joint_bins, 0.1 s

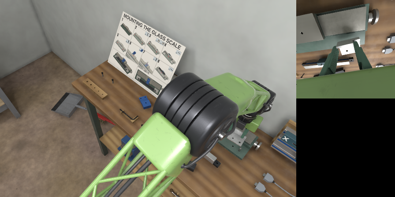R joints 18 57 73 0 50 -10, 999 -299 969, 0 0 -100, -13 -99 0, 43. Torso joints 755. Base. Camera 363 -242 1851, 54 32 -78, 51 -86 0

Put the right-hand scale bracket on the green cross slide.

128 129 129 128 126 132 83 128 128 128 128
